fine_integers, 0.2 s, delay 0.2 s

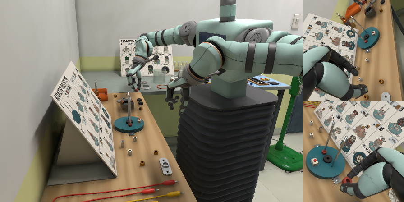R 402 -128 131, -10 28 -95, 94 34 0, 4, tips 13 27 105, 14 51 106, 6 37 57. L 397 256 188, 0 0 -100, -48 88 0, 11, tips 13 -23 105, 13 -57 106, 5 -36 62. Base. Camera 706 806 452, -35 -86 -36, -93 37 4
40234,-12814,13125,-16502,-23634,-2501,410,1344,2719,10500,1359,5074,10586,552,3706,5666,39657,25564,18842,-7691,30437,7,1085,1309,-2290,10456,1301,-5653,10557,550,-3619,6231,0,0,0

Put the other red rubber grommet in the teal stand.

40269,-12694,13087,-16504,-23632,-2480,0,1408,3290,10332,1425,4538,10445,551,3707,5630,39700,25680,18794,-7695,30445,-4,1098,1355,-2337,10455,1294,-5670,10478,547,-3625,6247,-1828,2608,-1533
